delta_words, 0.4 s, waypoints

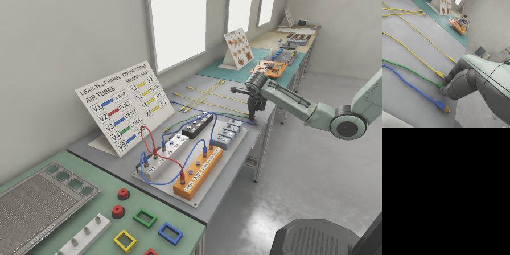R 302 537 927, 1 100 3, 49 -4 87, 0, tips 21 42 149, 22 65 151, 8 53 79, -13 50 71. Base. Camera 1410, -1 55 84, 100 2 0

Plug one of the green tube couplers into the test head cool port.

R right 58 down 5 near 34 tipright 1 open 1t500506498i501494498m500500500r500499500 B500500500
